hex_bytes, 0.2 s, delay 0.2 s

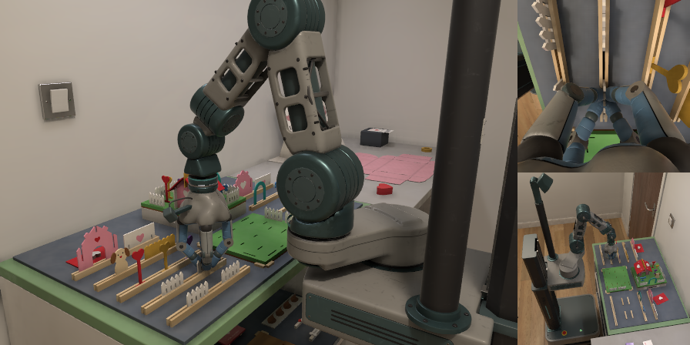R -113 427 826, 0 100 0, -19 0 98, 3, tips 0 -11 157, 13 0 156, 0 11 155, -10 0 157. Base. Camera 470, 0 27 96, 100 0 0

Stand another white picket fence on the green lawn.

7CB821722800800800FFF80081D7E57C97F37E28007BF7D68377F37D8800800800
